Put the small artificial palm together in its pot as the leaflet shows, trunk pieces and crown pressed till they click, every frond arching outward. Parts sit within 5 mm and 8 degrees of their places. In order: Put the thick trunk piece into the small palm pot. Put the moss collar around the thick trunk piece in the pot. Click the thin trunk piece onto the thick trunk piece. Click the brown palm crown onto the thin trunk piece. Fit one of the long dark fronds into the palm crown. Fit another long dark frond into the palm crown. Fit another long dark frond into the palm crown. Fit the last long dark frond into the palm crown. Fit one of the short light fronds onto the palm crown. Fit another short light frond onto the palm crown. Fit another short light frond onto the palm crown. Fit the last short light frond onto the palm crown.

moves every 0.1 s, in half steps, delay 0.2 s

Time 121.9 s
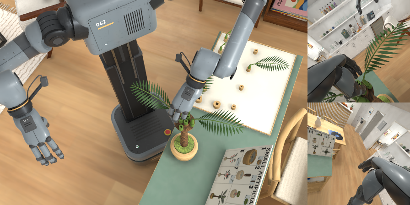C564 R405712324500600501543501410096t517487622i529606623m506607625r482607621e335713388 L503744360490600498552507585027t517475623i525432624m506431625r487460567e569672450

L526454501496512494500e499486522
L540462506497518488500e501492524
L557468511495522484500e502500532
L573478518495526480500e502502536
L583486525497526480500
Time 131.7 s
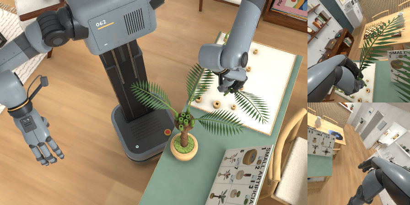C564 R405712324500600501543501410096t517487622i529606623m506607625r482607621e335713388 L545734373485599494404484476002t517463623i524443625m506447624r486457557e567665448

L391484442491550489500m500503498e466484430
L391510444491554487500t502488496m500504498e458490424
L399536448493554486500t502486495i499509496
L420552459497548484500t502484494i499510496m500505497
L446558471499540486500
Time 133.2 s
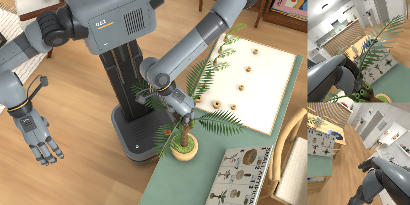C564 R405712324500600501543501410096t517487622i529606623m506607625r482607621e335713388 L504741350499600491414504552002t517463623i524443625m506447624r486457557e550662417

L498510502498504498500
L500510502500502498500
L500510502500502498500
L500510500
L500512500
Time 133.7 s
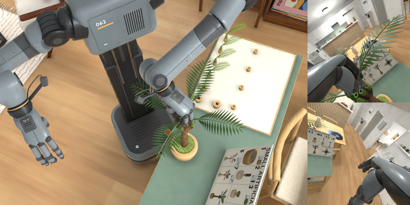C564 R405712324500600501543501410096t517487622i529606623m506607625r482607621e335713388 L504744351502600491416507554002t517464623i524443625m506447624r486457557e550663415

L500512500
L500512502
L500512502
L500512502
L500510502
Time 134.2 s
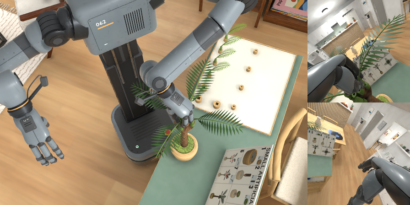C564 R405712324500600501543501410096t517487622i529606623m506607625r482607621e335713388 L504747351502600490416507554002t517464623i524443625m506447624r486457557e549665414

L500510502
L500510502
L500510500
Lt503488496i499510496
Lt503486495m500504498
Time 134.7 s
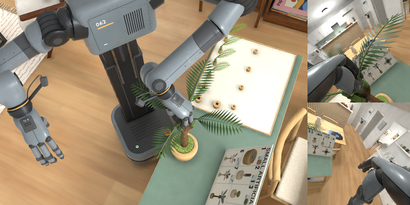C564 R405712324500600501543501410096t517487622i529606623m506607625r482607621e335713388 L504750351502599490416507554002t517463623i524443625m506447624r486457557e549666413

Lt503484494i499511495m500505498
hold
L500500500
hold
hold
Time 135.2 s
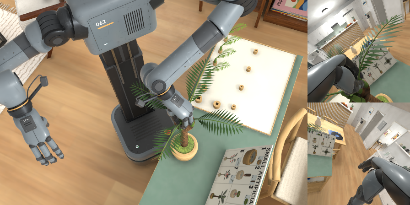C564 R405712324500600501543501410096t517487622i529606623m506607625r482607621e335713389 L504750351503599490416508554001t517463623i524443624m506448624r486457557e549666413

hold
Lt502487495i499510496m500504498
Lt501494499i500504499m500502500
Lt500501500i500499500m500499500
Lt500501500i500499500
Lt500502500i500498500m500498500
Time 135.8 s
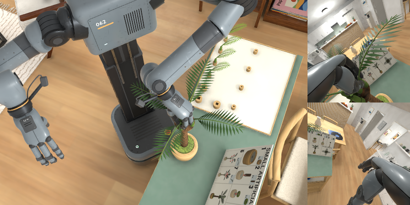C564 R405712324500600501543501410096t517487622i529606623m506607625r482607621e335713388 L504750351502600490416507554002t517464623i524443625m506448624r486457557e549666413

Lm500498500
hold
Lm500498500
Lt500499499i500500499m500498500
L502500500t500502500i500496499m500490500r500501503
L502498500t500501500i500498499m500491501r500501505
L502494500t500507501i501492500m500484501r500502506
